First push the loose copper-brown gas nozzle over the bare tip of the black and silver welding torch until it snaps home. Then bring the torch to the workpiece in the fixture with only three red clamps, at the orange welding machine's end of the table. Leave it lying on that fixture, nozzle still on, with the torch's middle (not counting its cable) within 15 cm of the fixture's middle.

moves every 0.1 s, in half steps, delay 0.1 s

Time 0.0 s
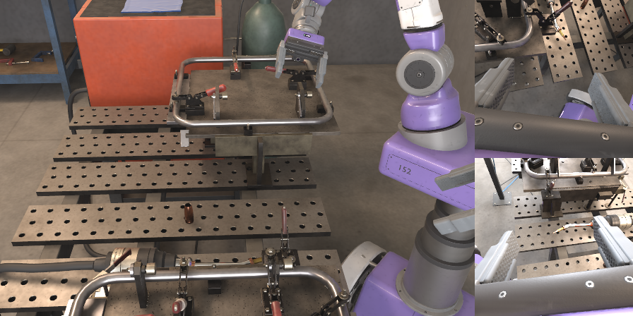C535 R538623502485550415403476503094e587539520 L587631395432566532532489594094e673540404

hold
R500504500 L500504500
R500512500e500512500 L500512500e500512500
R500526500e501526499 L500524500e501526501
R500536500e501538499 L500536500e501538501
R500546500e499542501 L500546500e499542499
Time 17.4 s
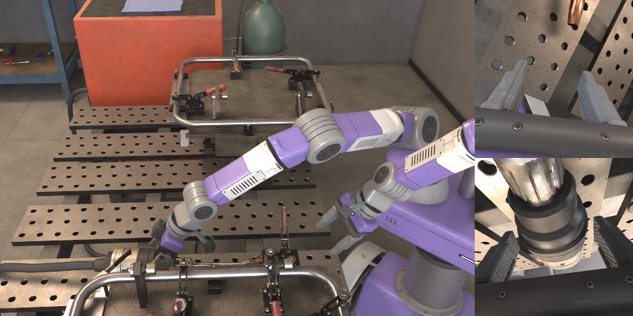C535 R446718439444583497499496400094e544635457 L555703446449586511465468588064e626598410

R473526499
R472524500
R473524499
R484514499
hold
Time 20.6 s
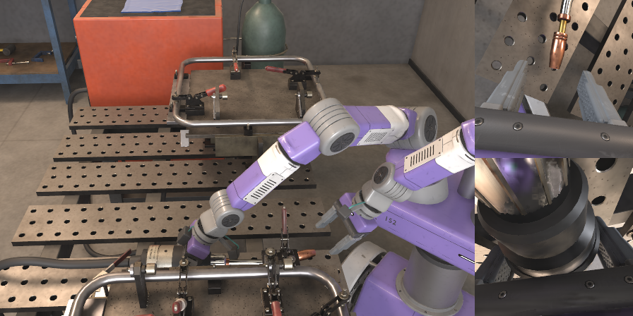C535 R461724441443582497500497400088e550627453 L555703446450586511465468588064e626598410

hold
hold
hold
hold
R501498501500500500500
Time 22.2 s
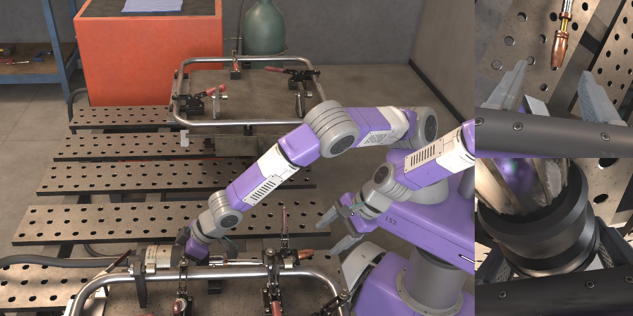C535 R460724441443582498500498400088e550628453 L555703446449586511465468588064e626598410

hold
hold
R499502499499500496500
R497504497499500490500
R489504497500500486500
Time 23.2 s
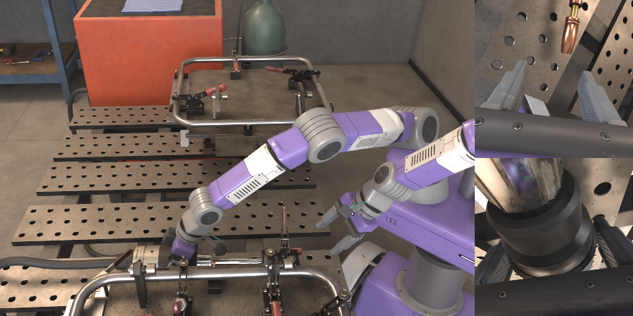C535 R454726441454589499500499400094e544635457 L555703446449586511465468588064e626598410

R472502500500500489500
R470504502501500490500
R480504500501498493500
R492502500
R497498497500500500500
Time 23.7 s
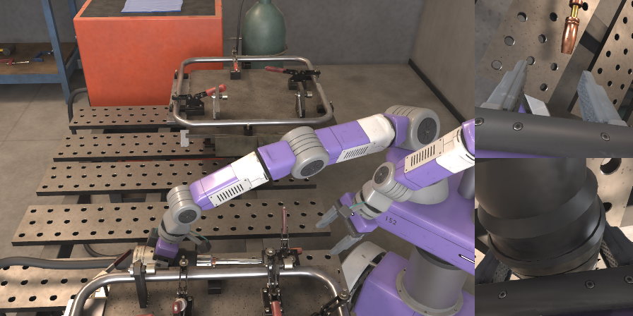C535 R447726441462593500501500400094e538650463 L555703446449586511465468588064e626598410

R499498499
hold
hold
hold
R500500500500500500460
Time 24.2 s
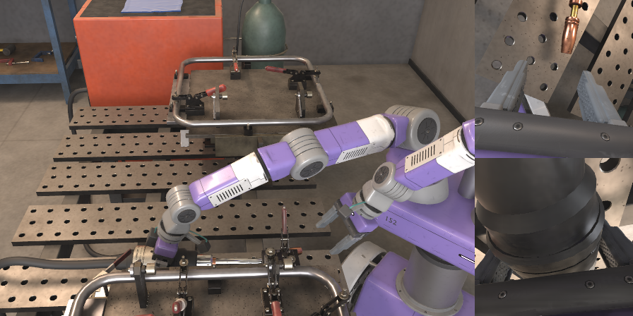C535 R447726441462593500500500400094e538652464 L555703446449586511465468588064e626598410

R500500500500500500460
R500500500500500500460
R500500500500500500460
R500500500500500500490
R500500500500500500490
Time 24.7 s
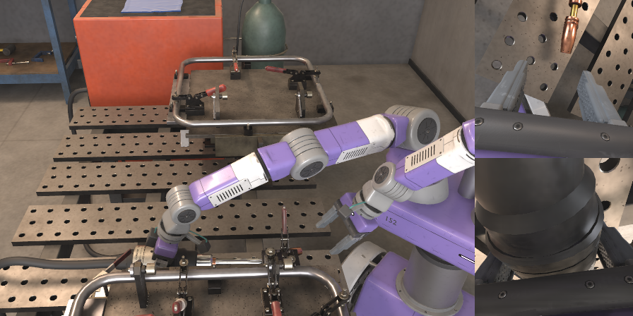C535 R447726441462593500500500400088e538652464 L555703446449586511465468588064e626598410

R500500500500500500490
hold
hold
hold
hold
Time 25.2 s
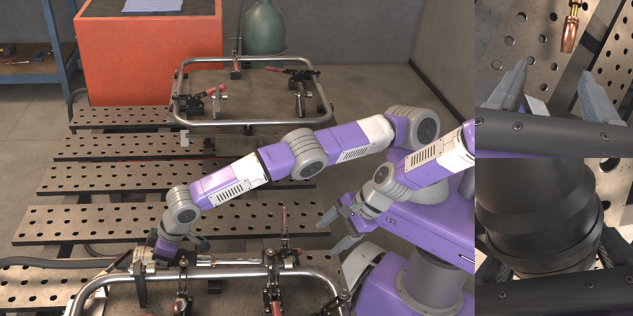C535 R447726441462593500501500400088e538652464 L555703446449586511465468588064e626598410

R517500500
R535500501
R550500501
R554500500
R538500498
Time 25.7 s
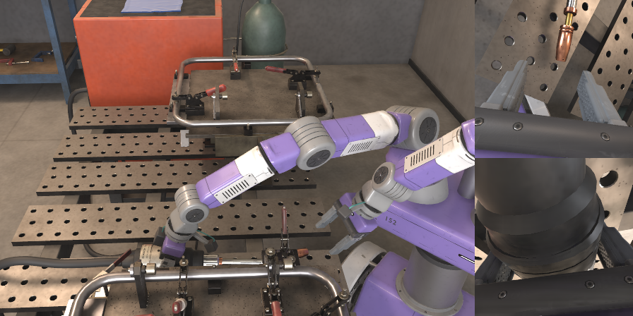C535 R453726442461592500501500400088e541642461 L555703446450586511465468588064e626598410

hold
hold
hold
hold
R517500497
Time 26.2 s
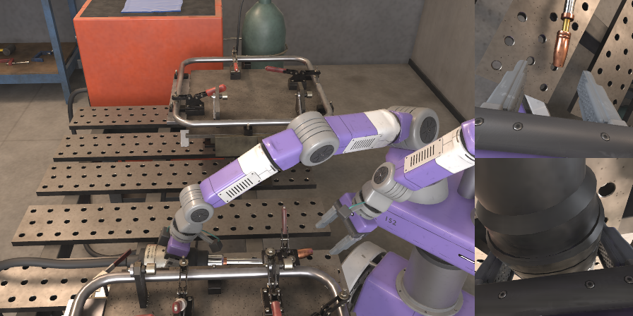C535 R454726442462592500501500400088e542638460 L555703446450586511465468588064e626598410

hold
hold
hold
hold
hold
L487520507497498503486
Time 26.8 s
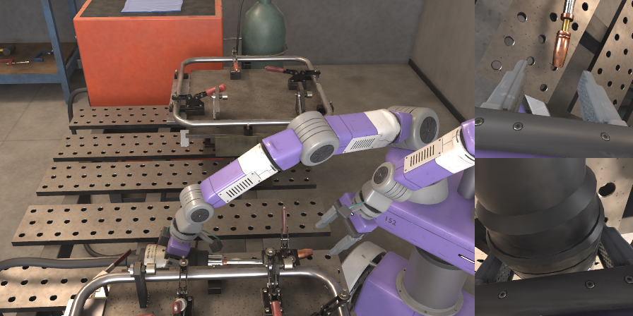C535 R454726442461592500501500400088e542638460 L555703446450586511465468588064e626598410

L470544513494498503500
L463554517492498503500
L465552516490498504500
L466548517492498506500
L468546513493498504500
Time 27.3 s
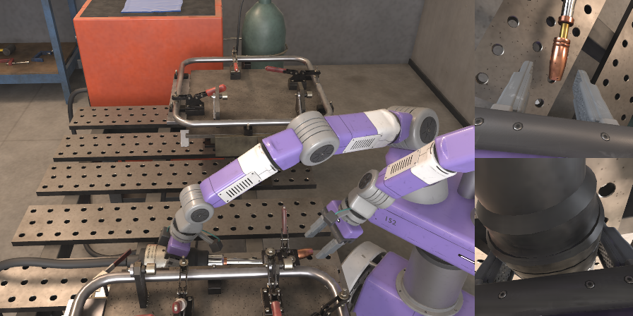C535 R454726442462592500501500400088e542638460 L548714449448585506464472589050e616608412

L473540510
L479536504
L482530502
L483526500
L490516501
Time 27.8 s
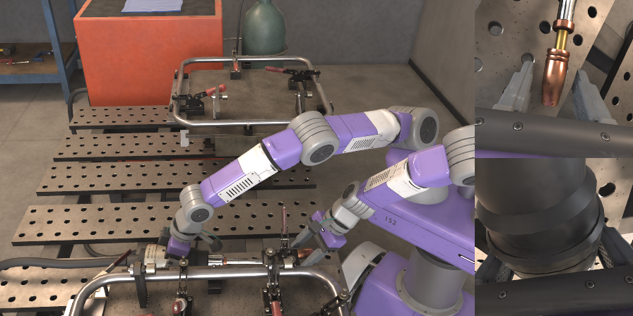C535 R454726442462592500501500400088e542638460 L540725451446584502463474589050e607619415

hold
hold
L500502500500500500460
L500502500500500500460
L500502500501500501460
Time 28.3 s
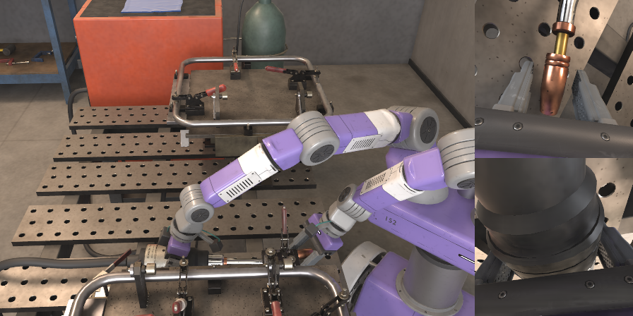C535 R454726442462592500501500400088e542638460 L539727451447585502463475590050e606621416

hold
hold
L501498501500500500464
L501498501
hold
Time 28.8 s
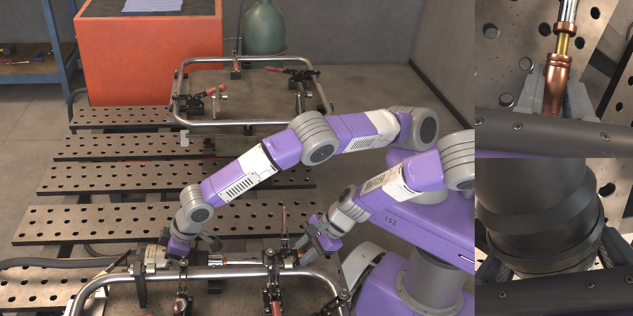C535 R454726442462592500501500400088e542638460 L539727451447584502463475589025e606621415

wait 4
L503496500
hold
hold
hold
L500498497501500496500
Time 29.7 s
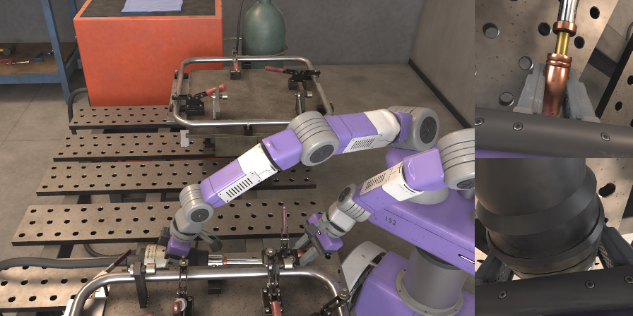C535 R454726442462592500501500400088e542638460 L539727451447585502463475590025e606621416

L493498496504500493500
L487496496
L487496496
L484496493
L480498489
